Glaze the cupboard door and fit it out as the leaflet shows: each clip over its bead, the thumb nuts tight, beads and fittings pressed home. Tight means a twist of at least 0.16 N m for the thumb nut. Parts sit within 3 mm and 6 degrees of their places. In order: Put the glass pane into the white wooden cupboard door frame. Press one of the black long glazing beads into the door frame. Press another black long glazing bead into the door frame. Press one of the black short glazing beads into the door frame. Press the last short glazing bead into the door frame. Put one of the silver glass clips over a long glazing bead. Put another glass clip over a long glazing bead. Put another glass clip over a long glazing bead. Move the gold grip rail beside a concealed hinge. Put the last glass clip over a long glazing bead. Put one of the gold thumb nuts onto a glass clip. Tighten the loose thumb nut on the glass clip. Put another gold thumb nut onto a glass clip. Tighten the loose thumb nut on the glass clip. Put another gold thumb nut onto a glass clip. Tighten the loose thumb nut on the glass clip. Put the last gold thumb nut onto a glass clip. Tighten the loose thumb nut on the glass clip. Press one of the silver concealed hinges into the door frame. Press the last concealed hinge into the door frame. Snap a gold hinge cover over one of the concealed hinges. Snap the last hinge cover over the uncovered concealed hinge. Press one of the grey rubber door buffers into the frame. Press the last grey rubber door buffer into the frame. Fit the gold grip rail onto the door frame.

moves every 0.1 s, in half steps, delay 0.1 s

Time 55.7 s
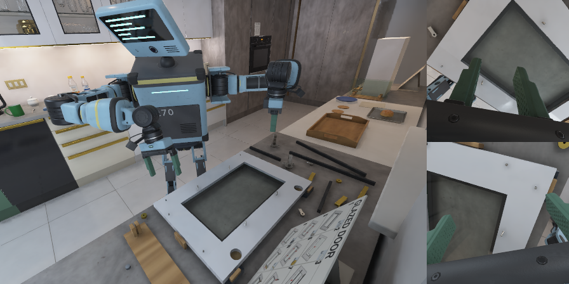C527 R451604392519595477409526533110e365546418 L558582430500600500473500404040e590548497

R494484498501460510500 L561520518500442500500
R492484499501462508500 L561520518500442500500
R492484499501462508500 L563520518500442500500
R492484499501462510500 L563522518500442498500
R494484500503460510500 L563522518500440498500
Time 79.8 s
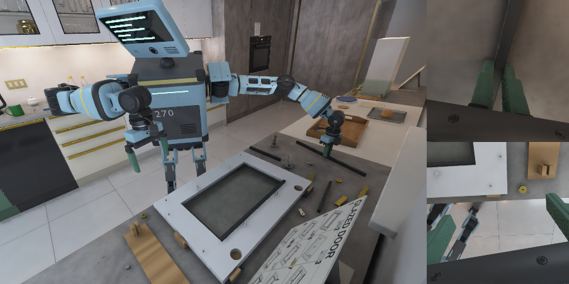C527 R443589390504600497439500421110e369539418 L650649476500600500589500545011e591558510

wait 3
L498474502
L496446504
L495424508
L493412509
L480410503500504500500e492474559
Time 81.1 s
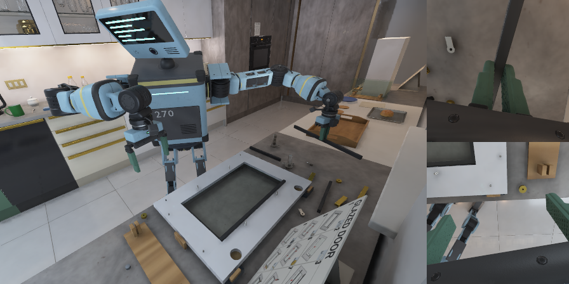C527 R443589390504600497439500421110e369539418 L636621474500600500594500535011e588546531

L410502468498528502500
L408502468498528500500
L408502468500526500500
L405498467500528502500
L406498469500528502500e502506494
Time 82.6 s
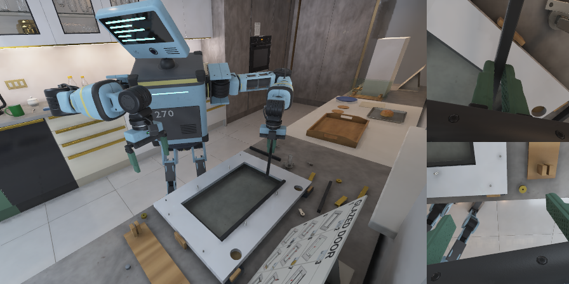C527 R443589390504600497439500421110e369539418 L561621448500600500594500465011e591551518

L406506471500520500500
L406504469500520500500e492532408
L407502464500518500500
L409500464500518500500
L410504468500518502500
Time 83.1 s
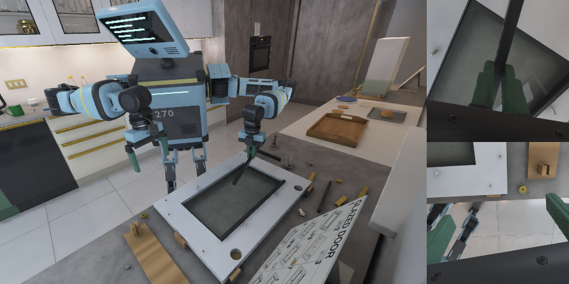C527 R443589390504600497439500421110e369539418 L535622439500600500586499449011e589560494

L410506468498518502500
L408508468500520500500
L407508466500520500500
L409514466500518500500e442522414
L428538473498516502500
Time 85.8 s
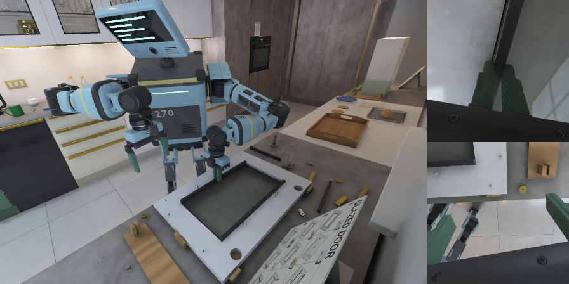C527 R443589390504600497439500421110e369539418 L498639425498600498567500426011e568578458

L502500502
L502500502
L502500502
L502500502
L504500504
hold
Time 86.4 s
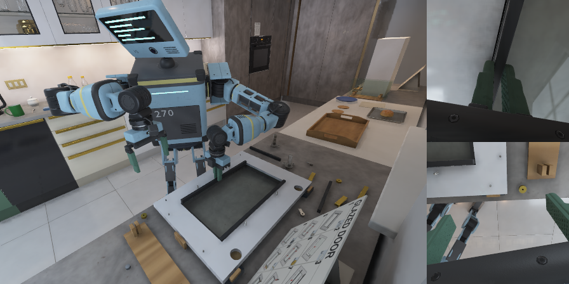C527 R443589390504600497439500421110e369539418 L498639426498600498567500426011e569578459

L500500500
L500502500
hold
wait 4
L502502502500500498500
L502502502502500498500
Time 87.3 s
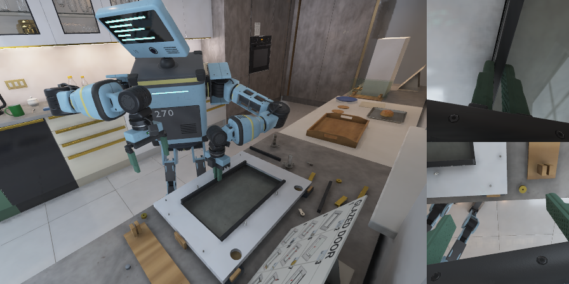C527 R443589390504600497439500421110e369539418 L498639426498600498567500426011e569578459

L502502502
L502502502
L502504504502500498500
hold
hold
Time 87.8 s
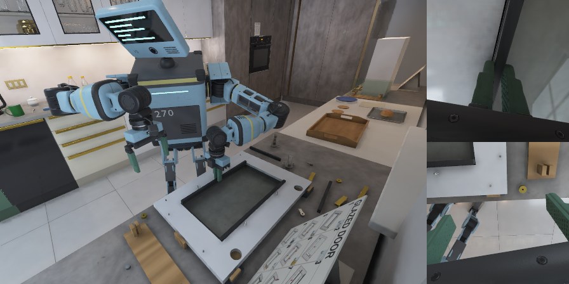C527 R443589390504600497439500421110e369539418 L498640426499600499567500426011e568578459

L502504502502500498500
hold
L502506502
hold
L502506502
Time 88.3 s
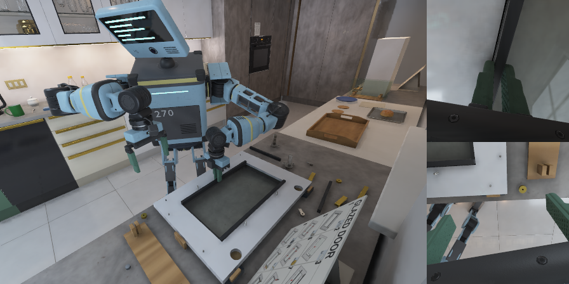C527 R443589390504600497439500421110e369539418 L498640426500600500567500426011e568578458

hold
L502504502
L502504502
L502506502
hold
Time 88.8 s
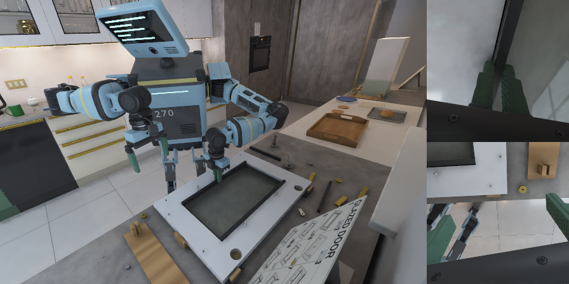C527 R443589390504600497439500421110e369539418 L498641426501600500567500426011e567579458

hold
L500502502
L498504502
L496504502
hold
L496504504
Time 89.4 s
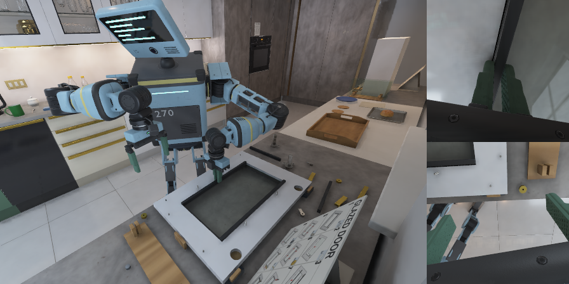C527 R443589390504600497439500421110e369539418 L498641426501600500567499426011e567579458

L496504504
L494504504
hold
L494508504
L496510504
L496514504
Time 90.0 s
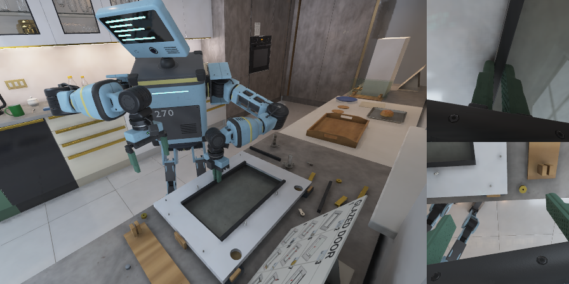C527 R443589390504600497439500421110e369539418 L498641426501600500567499426011e567579458

L496518502
L496520502
hold
L496522504
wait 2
L498516502
L498512502
L498508502
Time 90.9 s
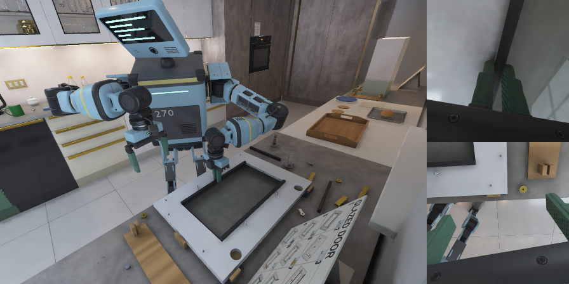C527 R443589390504600497439500421110e369539418 L498641426501600499567499426011e567579458

L498504502
L498502502
L498500502
hold
hold
hold
L498498502
L498496502
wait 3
L500500500500500500500
hold
hold
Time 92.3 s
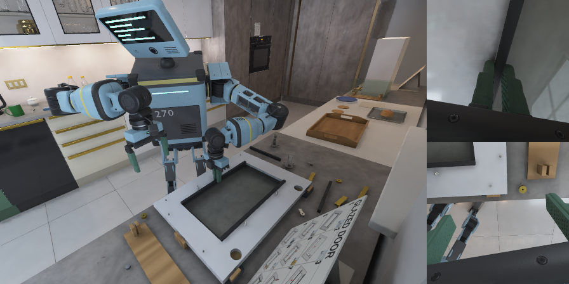C527 R443589390504600497439500421110e369539418 L498641426501600499567499426011e567579458

hold
L500500502500500500517
hold
L500500500
hold
hold
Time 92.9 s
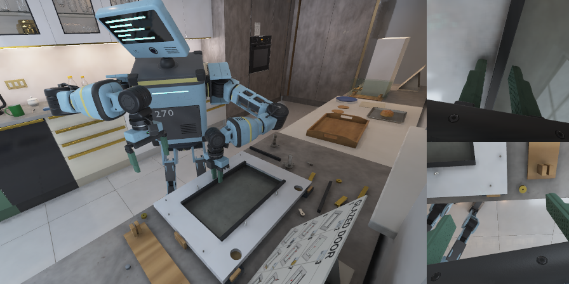C527 R443589390504600497439500421110e369539418 L498641426501600499567499426028e567579458

hold
L500472498
L506444498502498502500
L528436504502488500500
L551446514500478500500
L568468525500470500500
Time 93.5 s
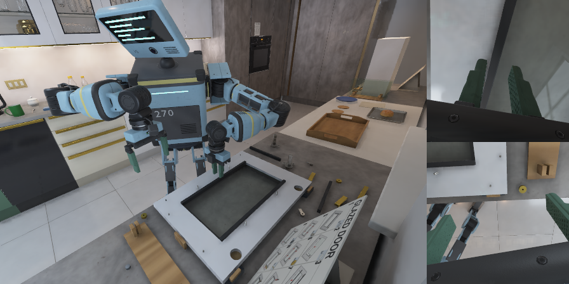C527 R443589390504600497439500421110e369539418 L500632426500600500570500428028e570575459

L574488531500468500500
L576498533502466500500
L574498531500464500500
L576500533500466500500
L578500533500466500500
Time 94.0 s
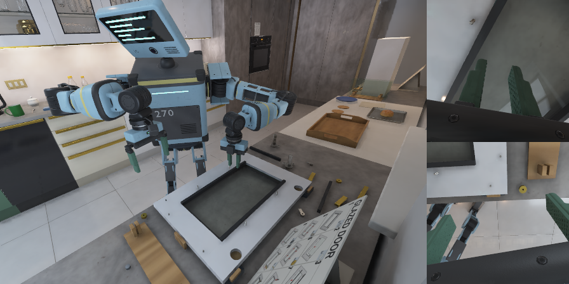C527 R443589390504600497439500421110e369539418 L519627434500600500588500453028e583568477

L577502535502464500500
L573502535502466500500
L571500535500466500500
L569498535500466500500
L565500542500464500500
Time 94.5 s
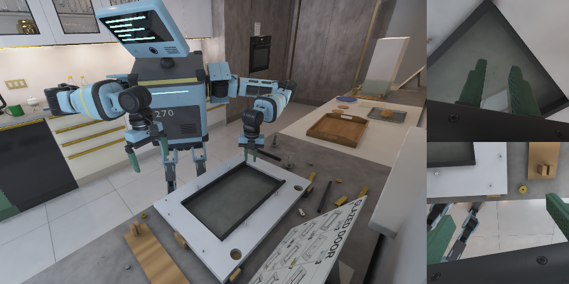C527 R443589390504600497439500421110e369539418 L539628443500600500599500483028e590560500

L557502546500466500500
L552504550500466500500
L546504551500466500500
L544504555502466500500e491468569
L542506557502466500500
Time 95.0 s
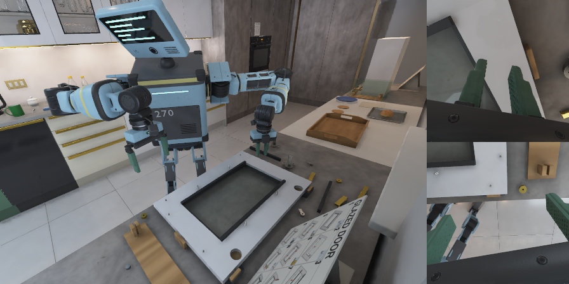C527 R443589390504600497439500421110e369539418 L555628456499600500599501516028e591549520

L544504555500466500500
L546504559500464500500
L542506559500464500500
L534512562500466498500
L521526573500468498500e474474552
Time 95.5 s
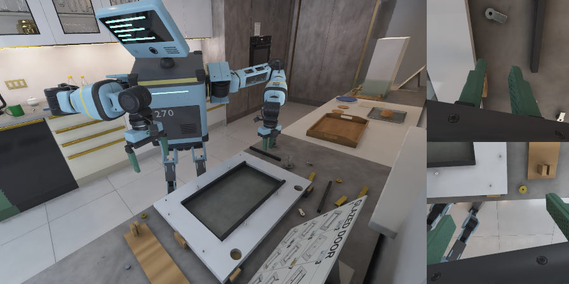C527 R443589390504600497439500421110e369539418 L566629472499600500588501547028e586539537

L506540580500472500500e475478546
L497554574500478500500e486488525
L494566561502484500500e498502504
L496560532
L497546510500498500500
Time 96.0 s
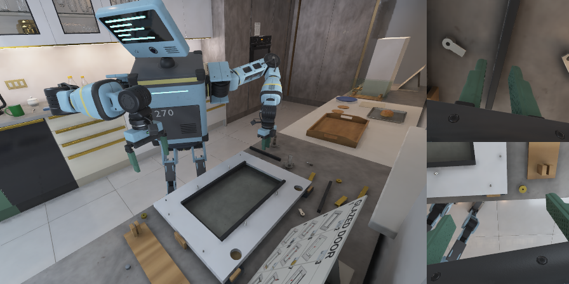C527 R443588390505600496439500421110e369539418 L568641491500600500574500567028e581535546

L498522500
hold
hold
L500500498
hold
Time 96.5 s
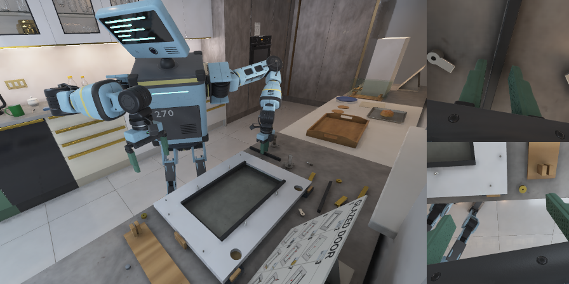C527 R443589390504600497439500421110e369539418 L568648492500600500574500567028e583537543

L504506494
L505508490500500500472
L503506492
hold
hold
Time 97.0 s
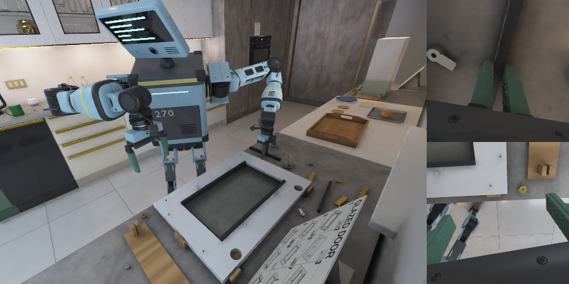C527 R443589390504600497439500421110e369539418 L568649490500600500574500567011e584539542

hold
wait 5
L504480500
L506456498
L503434490
L497428480e484482527
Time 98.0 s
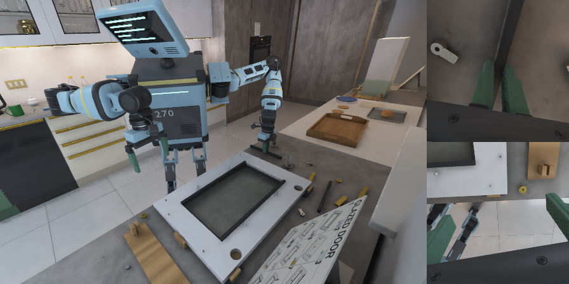C527 R443589390504600497439500421110e369539418 L569644490500600500574500567011e582536544

L487440459
L479460435
L475476424
L472484420
L472492418498500498500
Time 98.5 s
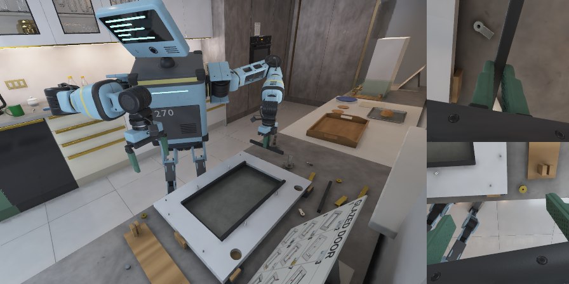C527 R443589390504600497439500421110e369539418 L565630477500600501574500567011e584537541

L472496416
L474500414498500498500
L478502413
L478502415498500498500
L476502421
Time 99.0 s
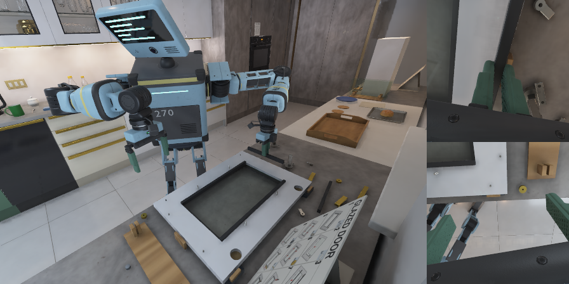C527 R443589390504600497439500421110e369539418 L559629454501600500574500567011e591549520

L477506429
L482512443498500498500
L489520465
L495524482
L498520494
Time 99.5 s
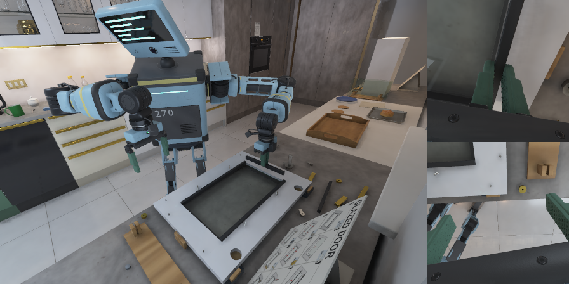C527 R443589390504600497439500421110e369539418 L554632438502600498574499567011e591558503

L500512498
hold
hold
hold
L498502500
L498504500
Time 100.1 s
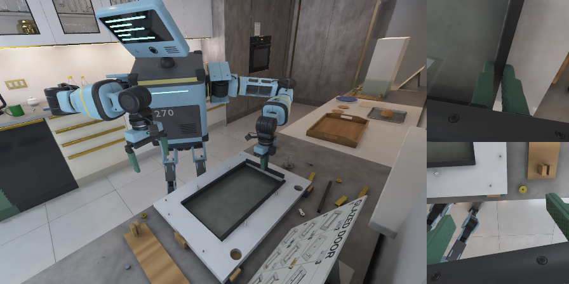C527 R443589390504600497439500421110e369539418 L553635437502600498574500567011e590559502

L498506500
L498508502
L498508502
L498506502
L498504500
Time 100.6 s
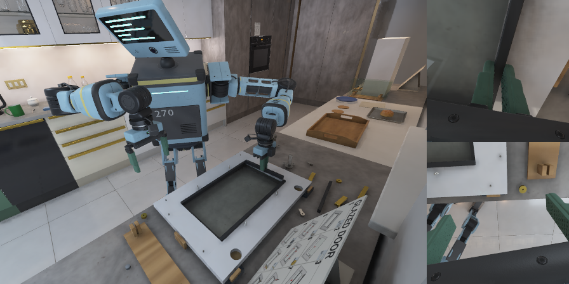C527 R443589390504600497439500421110e369539418 L553637437502600498574500567011e590560501

L498504500
L500504500500500502500
L500504500
L500504500502500502500
L498506502
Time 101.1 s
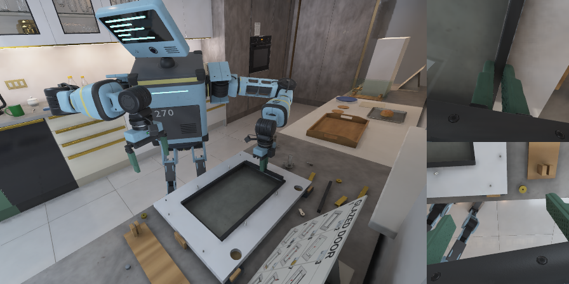C527 R443589390504600497439500421110e369539418 L553638437502600498574500567011e590560501

L498508502
L500510502504500504500
L500512502
L500512502
L500512502
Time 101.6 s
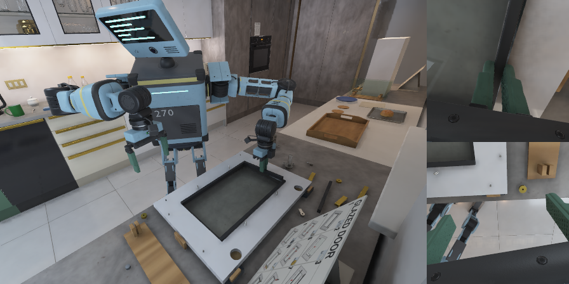C527 R443589390504600497439500421110e369539418 L552639437501600498574500567011e590561501

L500512502
L500500500502500502500
hold
hold
hold
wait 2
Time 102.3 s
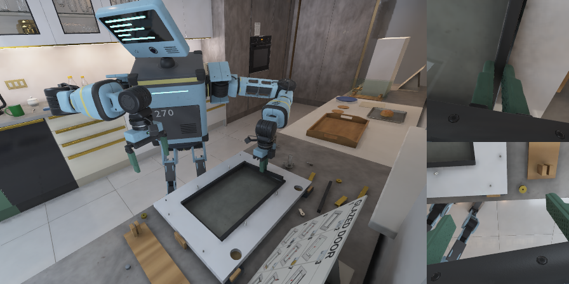C527 R443589390504600497439500421110e369539418 L552639437501600499574500567011e590561501

L500502502502500502500
hold
L498502504
hold
L498502504
L498502504
hold
L498500504
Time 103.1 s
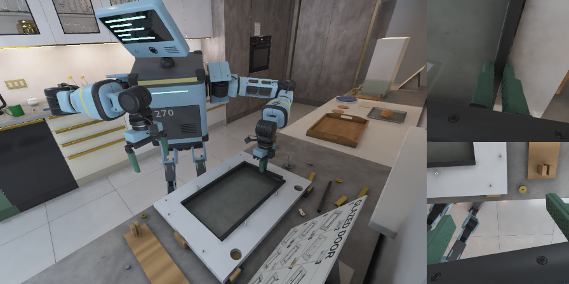C527 R443589390504600497439500421110e369539418 L552639438500600500574500568011e590561501

L496500504
L500500500
hold
hold
hold
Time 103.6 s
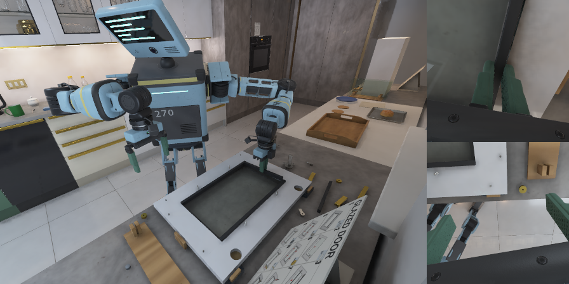C527 R443589390504600497439500421110e369539418 L552639438500600500574500568011e590561501

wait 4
L500502500502500502500
L500504500
L500504500502500502500
L500504500502500502500
L500504500502500502500
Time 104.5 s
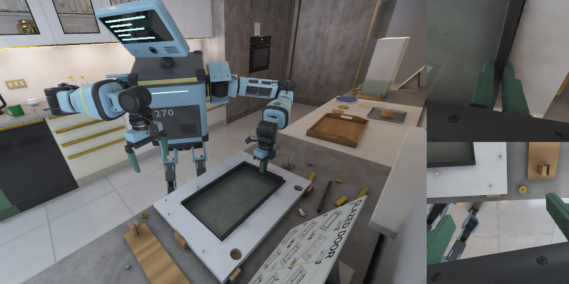C527 R443589390504600497439500421110e369539418 L552640438499600501574500567011e590561500

L500504500502500502500
L500504500502500502500
L500504500502500502500
hold
L500502500
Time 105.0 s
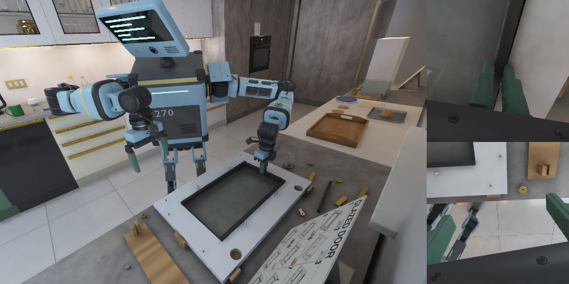C527 R443589390504600497439500421110e369539418 L552641438497600504574500568011e590562500

L500504498
hold
L500506498500500500500
hold
L500500500500500500500
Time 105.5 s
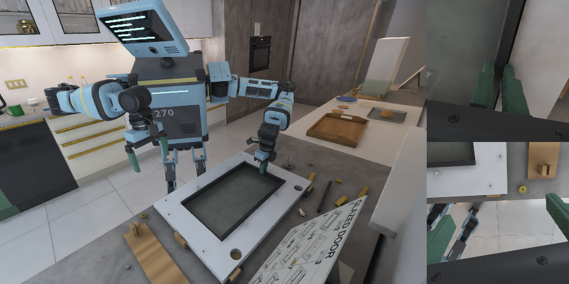C527 R443589390504600497439500421110e369539418 L552641438496600505574500567011e590562499

L500500500498500500500
hold
hold
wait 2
L502500500500500498500
hold
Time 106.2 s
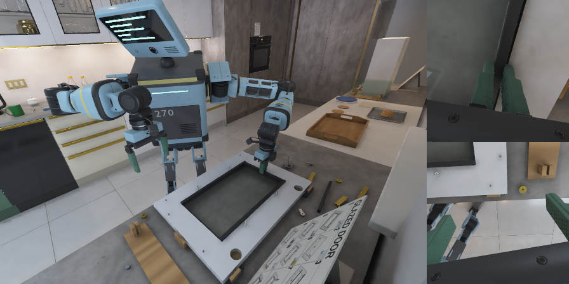C527 R443589390504600497439500421110e369539418 L552641438496600504574500567011e590562499

L502502502498500498500
hold
L502504504
L504504504
hold
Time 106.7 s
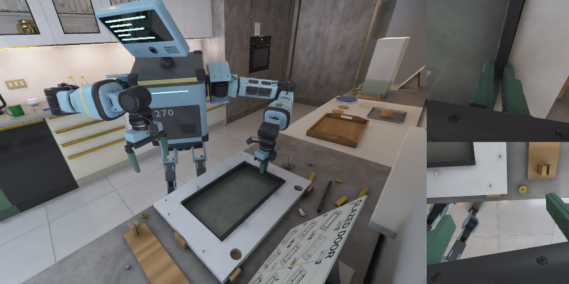C527 R443589390504600497439500421110e369539418 L553641438496600504574500568011e590562500

L504504502
L504508502
L504510502
L504514502
L502516502
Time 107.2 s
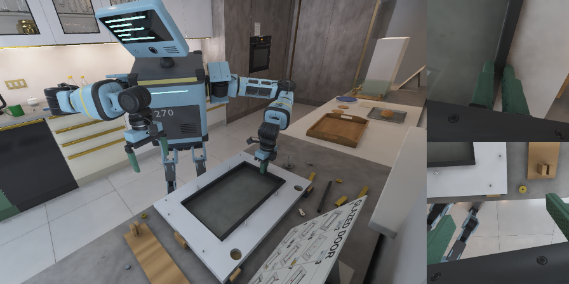C527 R443589390504600497439500421110e369539418 L553641438496600504574500567011e590562500

L504518502
L504520502
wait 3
L502514502
L502510502
L502504502
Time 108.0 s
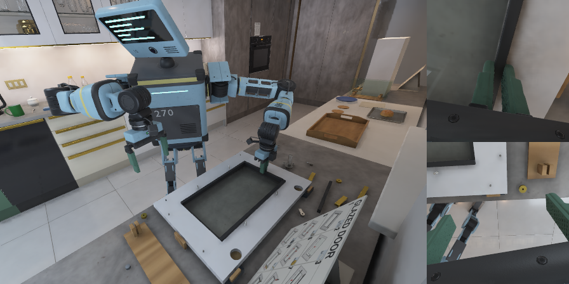C527 R443589390504600497439500421110e369539418 L553641438497600504574500567011e590562500

L502500502
L502498500
L502496500
hold
hold
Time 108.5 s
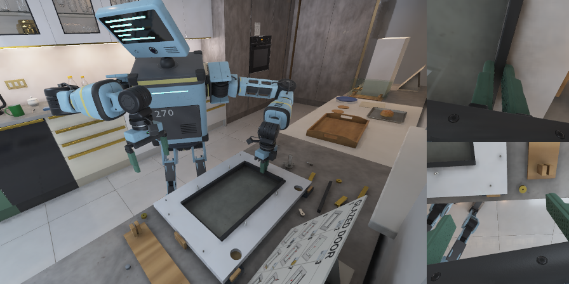C527 R443589390504600497439500421110e369539418 L553641438497600503574500567011e590561500

hold
L500502502
L500504502
L500506502
L500506502
hold
L502506502
L502506504
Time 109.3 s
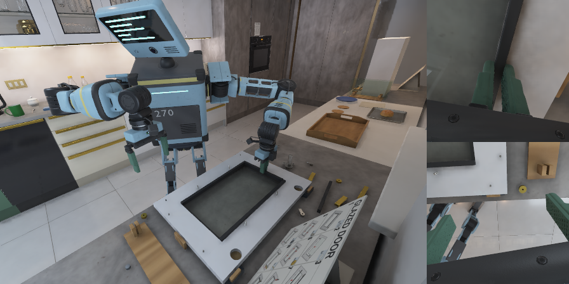C527 R443589390504600497439500421110e369539418 L553641438497600503574500567011e590561500

hold
hold
L504506506
L504508506
L504510504
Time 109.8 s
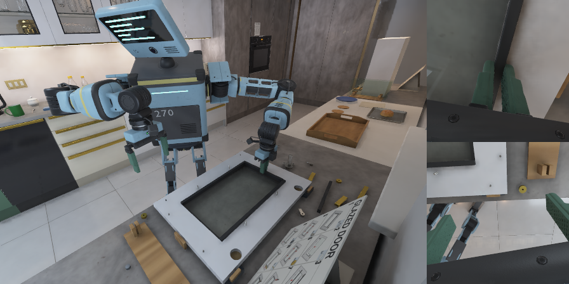C527 R443589390504600497439500421110e369539418 L553641438496600503574501567011e590561501

L504514504
L504518504
hold
hold
hold
